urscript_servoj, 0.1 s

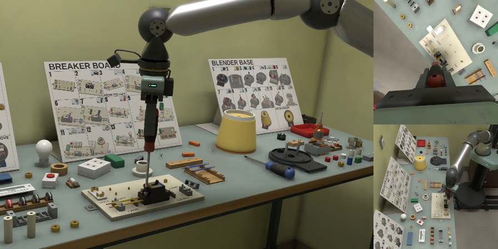R joints -4 60 10 48 -9 73 4, 733 95 199, -1 0 -100, 13 -99 0, 32. Torso joints 582. Camera 601 1122 500, 5 -96 -27, -99 -7 9
servoj([-0.0650, 1.0417, 0.1738, 0.8384, -0.1518, 1.2773, 0.0721])
rq_move(181)
set_torso([0.582])

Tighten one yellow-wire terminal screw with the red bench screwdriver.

servoj([-0.0694, 1.0532, 0.1681, 0.8291, -0.1503, 1.2790, 0.0891])
rq_move(254)
